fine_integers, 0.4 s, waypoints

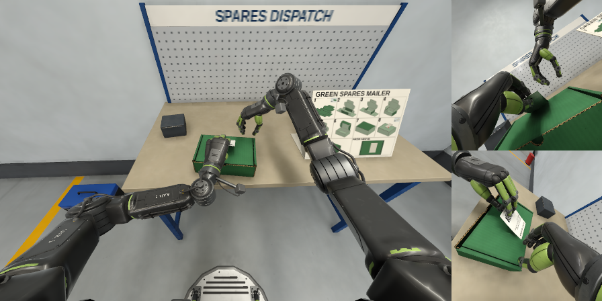R 606 -97 140, 1 0 -100, 23 97 0, 30, tips 15 24 125, 21 69 126, 4 69 125, -13 70 122, -28 72 109. L 536 -3 131, 83 -19 -53, -51 13 -85, 0, tips 15 -42 124, 21 -54 125, 4 -53 126, -12 -50 121, -27 -50 109. Base. Head 0 45. Camera 106 0 534, 70 0 -71, 0 -100 0
60603,-9733,13980,3641,31128,23,2971,1498,2444,12453,2053,6888,12579,432,6942,12538,-1274,6982,12187,-2763,7168,10930,53564,-343,13074,-14247,18227,-10027,0,1527,-4163,12430,2144,-5389,12477,386,-5269,12572,-1202,-4992,12098,-2728,-5016,10924,0,0,0,-12,7867

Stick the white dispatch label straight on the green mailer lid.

60547,-6529,13610,3720,31145,7,3007,1476,2410,12472,2054,6908,12583,351,6966,12591,-1277,6977,12191,-2766,7151,10930,52922,-282,11452,-14241,18219,-10013,0,1579,-4787,12186,2115,-5068,12358,396,-4942,12414,-1193,-4916,12069,-2732,-5036,10924,17,0,2,-18,7867
